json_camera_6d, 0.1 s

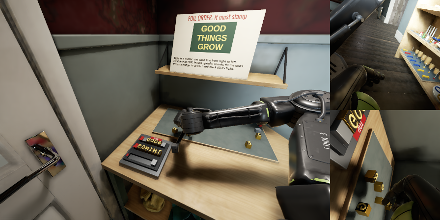R 112 80 607, 54 36 76, -66 -38 64, 17, tips 15 24 125, 15 69 125, 6 43 74, -10 40 66, -22 39 60. L -306 941 173, -18 90 -41, -96 -8 26, 96, tips 15 12 123, 21 -106 124, 4 -106 125, -13 -107 122, -28 -104 102. Base. Head -26 31. Camera 1299, 0 -86 -51
{"right": {"position": [0.112, 0.080, 0.607], "rotation": [-0.523, 0.852, -0.029, -0.662, -0.384, 0.644], "gripper": 0.017, "thumb": [0.015, 0.024, 0.125], "index": [0.015, 0.069, 0.125], "middle": [0.006, 0.043, 0.074], "ring": [-0.010, 0.040, 0.066], "little": [-0.022, 0.039, 0.060]}, "left": {"position": [-0.306, 0.941, 0.173], "rotation": [-0.201, -0.437, -0.877, -0.963, -0.077, 0.259], "gripper": 0.096, "thumb": [0.015, 0.012, 0.123], "index": [0.021, -0.106, 0.124], "middle": [0.004, -0.106, 0.125], "ring": [-0.013, -0.107, 0.122], "little": [-0.028, -0.104, 0.102]}, "base": [0.000, 0.000, 0.000], "head": [-0.452, 0.535]}

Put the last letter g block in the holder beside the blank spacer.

{"right": {"position": [0.113, 0.087, 0.611], "rotation": [-0.486, 0.874, 0.023, -0.661, -0.385, 0.644], "gripper": 0.017, "thumb": [0.015, 0.024, 0.124], "index": [0.015, 0.069, 0.125], "middle": [0.006, 0.044, 0.074], "ring": [-0.010, 0.040, 0.066], "little": [-0.021, 0.039, 0.060]}, "left": {"position": [-0.306, 0.941, 0.173], "rotation": [-0.201, -0.437, -0.877, -0.963, -0.077, 0.259], "gripper": 0.096, "thumb": [0.015, 0.012, 0.123], "index": [0.021, -0.106, 0.124], "middle": [0.004, -0.106, 0.125], "ring": [-0.013, -0.107, 0.122], "little": [-0.028, -0.104, 0.102]}, "base": [0.000, 0.000, 0.000], "head": [-0.452, 0.535]}
